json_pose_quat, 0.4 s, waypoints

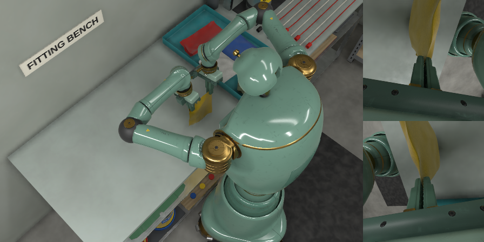R 394 -68 935, -22 12 -97, 97 0 -23, 3. L 395 51 934, -22 -11 -97, -98 1 22, 2. Base. Camera -157 711 2330, 33 -36 -87, -73 -69 1
{"right": {"position": [0.394, -0.068, 0.935], "rotation": [0.123, -0.708, -0.695, 0.037], "gripper": 0.003}, "left": {"position": [0.395, 0.051, 0.934], "rotation": [0.119, 0.702, -0.701, -0.038], "gripper": 0.002}, "base": [0.000, 0.000, 0.000]}

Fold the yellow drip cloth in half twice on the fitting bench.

{"right": {"position": [0.345, -0.069, 0.929], "rotation": [0.168, -0.706, -0.683, 0.081], "gripper": 0.005}, "left": {"position": [0.343, 0.052, 0.925], "rotation": [0.166, 0.698, -0.692, -0.083], "gripper": 0.005}}
